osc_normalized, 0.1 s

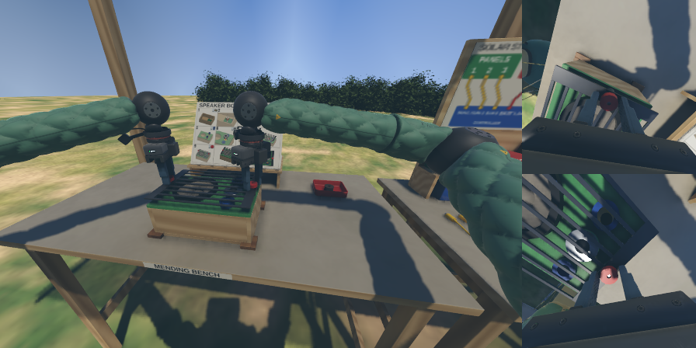R 614 65 150, 0 0 -100, 77 -64 0, 36. L 636 339 149, 0 0 -100, 99 16 0, 36. Camera 153 9 398, 90 6 -42, 7 -100 0

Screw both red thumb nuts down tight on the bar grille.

[-0.001, 0.001, 0.002, 0.000, 0.000, 0.000, 0.62, 0.000, 0.000, 0.000, 0.000, 0.000, 0.000, 0.62]
